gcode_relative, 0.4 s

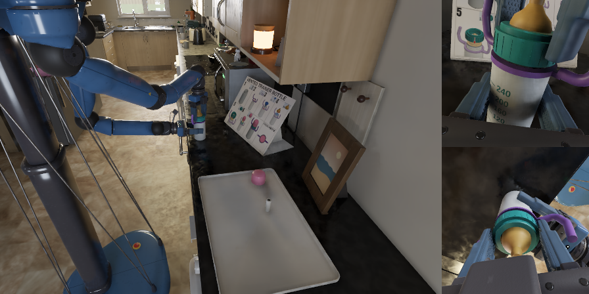R 532 208 135, 0 1 -100, -85 -53 -1, 61. L 534 208 62, 99 -14 -9, -14 -99 0, 60. Base. Camera 231 -937 682, 29 80 -53, 94 -34 1

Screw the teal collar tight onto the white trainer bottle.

T1 G91 G1 X0.7 Y-0.4 Z-0.4 A-0.4 B0.0 C-35.3 S55.4
T2 G91 G1 X0.0 Y0.0 Z0.0 A0.0 B0.0 C0.0 S51.0
